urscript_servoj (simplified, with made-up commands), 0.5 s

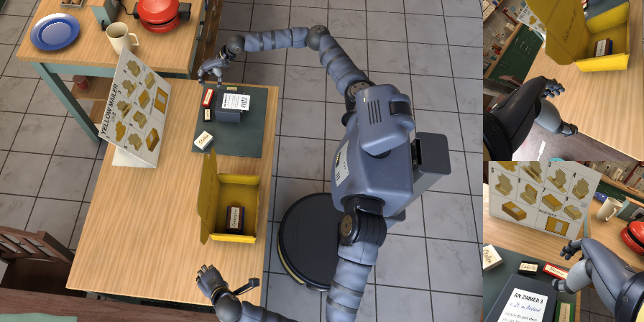R joints 74 65 -77 78 88 -46 23, 639 -408 993, 3 31 -95, 99 -11 0, 53, tips 15 13 125, 24 81 125, 6 80 125, -10 40 66, -22 39 59. L joints 18 66 -4 101 90 -78 -35, 484 394 1002, 0 0 -100, -67 74 0, 80, tips 15 1 125, 21 -94 125, 4 -94 126, -13 -95 122, -27 -96 107. Torso joints 730. Base. Camera 353 550 2304, 8 -42 -90, -99 -12 -3
right: servoj([1.2920, 1.1415, -1.3462, 1.3625, 1.5310, -0.8113, 0.4030])
right: rq_move(114)
right: set_thumb([0.015, 0.013, 0.125])
right: set_index([0.024, 0.081, 0.125])
right: set_middle([0.006, 0.080, 0.125])
right: set_ring([-0.010, 0.040, 0.066])
right: set_little([-0.022, 0.039, 0.059])
left: servoj([0.3117, 1.1450, -0.0684, 1.7588, 1.5712, -1.3580, -0.6022])
left: rq_move(42)
left: set_thumb([0.015, 0.001, 0.125])
left: set_index([0.021, -0.094, 0.125])
left: set_middle([0.004, -0.094, 0.126])
left: set_ring([-0.013, -0.095, 0.122])
left: set_little([-0.027, -0.096, 0.107])
set_torso([0.730])
set_base([0.000, 0.000, 0.0000])

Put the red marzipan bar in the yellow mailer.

right: servoj([1.1872, 1.0440, -1.3043, 1.0994, 1.6516, -0.7393, 0.1592])
right: set_thumb([0.014, 0.013, 0.125])
right: set_middle([0.006, 0.080, 0.126])
right: set_little([-0.021, 0.039, 0.059])
left: servoj([0.3090, 1.1460, -0.0661, 1.7600, 1.5725, -1.3576, -0.6022])
left: set_index([0.021, -0.093, 0.125])
set_base([0.000, 0.000, 0.0003])
